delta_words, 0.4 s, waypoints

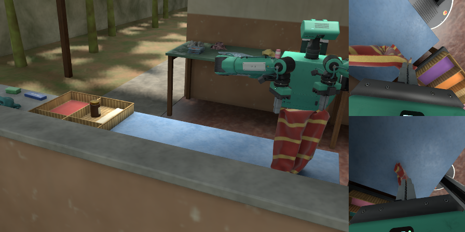R 477 593 1395, -1 100 0, -19 -1 98, 3. L 703 594 1441, 0 100 0, 98 0 20, 3. Base. Camera 903, 1 41 91, 100 -2 0

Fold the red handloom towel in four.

R right 11 up 33 away 44 tipaway 3 cw 8 open 1 L right 12 up 32 away 10 tipaway 3 cw 9 open 1 B500500500
